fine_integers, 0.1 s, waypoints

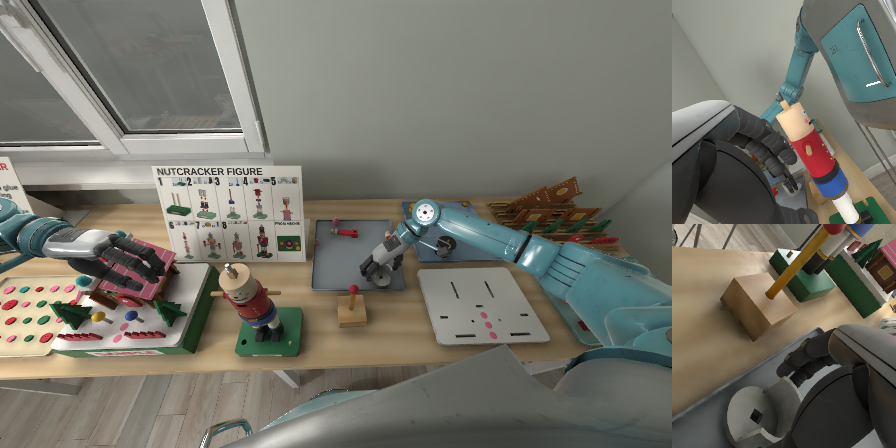R 398 -243 41, 0 0 -100, -4 100 0, 73, tips 15 3 124, 24 91 125, 7 91 125. L 391 254 261, -33 -47 -82, 13 84 -53, 43, tips 15 -18 124, 24 -76 126, 7 -76 126. Base. Head -16 48. Camera 111 -22 624, 64 -18 -74, -28 -96 0
39767,-24347,4060,653,-31404,3,7297,1515,293,12442,2399,9078,12513,673,9103,12538,39076,25405,26104,-3098,-27275,7571,4287,1510,-1805,12424,2401,-7585,12558,666,-7598,12563,0,0,0,-2787,8394

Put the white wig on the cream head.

39766,-24356,3956,675,-31423,5,4561,1521,1600,12443,2397,7652,12514,671,7731,12540,39095,25423,26083,-3013,-27354,7618,4261,1519,-1783,12425,2399,-7590,12556,669,-7602,12568,-18,-65,-1,-2672,8316
